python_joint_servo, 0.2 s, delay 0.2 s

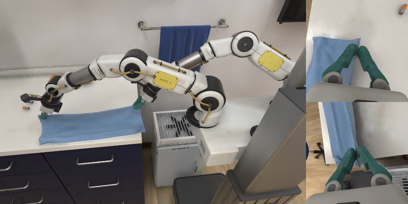R joints -55 56 25 71 0 20 151, 217 435 983, -7 64 -76, 100 6 -4, 2. L joints 74 63 -6 52 6 29 11, 201 834 983, 10 58 -81, 99 -3 10, 2. Torso joints 699. Camera -406 436 1523, 76 -10 -64, -12 -99 1
right.servo_j([-0.968, 0.985, 0.438, 1.239, 0.000, 0.345, 2.631])
right.gripper.move(0.002)
left.servo_j([1.298, 1.096, -0.111, 0.913, 0.105, 0.505, 0.183])
left.gripper.move(0.002)
torso.move(0.699)

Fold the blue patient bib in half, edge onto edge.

right.servo_j([-1.057, 1.202, 0.277, 0.885, -0.047, 0.581, 2.663])
right.gripper.move(0.005)
left.servo_j([1.212, 1.275, -0.141, 0.767, 0.112, 0.439, 0.282])
left.gripper.move(0.005)
